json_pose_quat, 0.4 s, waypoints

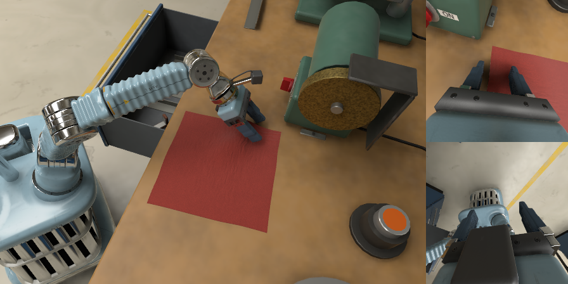R 425 -202 941, 0 0 -100, 0 -100 0, 94. L 374 712 901, 48 50 -72, 76 -65 5, 56. Camera 733 368 1574, -46 28 -84, 45 89 4
{"right": {"position": [0.425, -0.202, 0.941], "rotation": [0.000, 1.000, 0.000, -0.001], "gripper": 0.094}, "left": {"position": [0.374, 0.712, 0.901], "rotation": [0.135, -0.838, -0.398, -0.348], "gripper": 0.056}}

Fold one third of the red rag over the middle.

{"right": {"position": [0.424, -0.202, 0.941], "rotation": [0.000, 1.000, 0.000, 0.000]}, "left": {"position": [0.385, 0.703, 0.899]}}
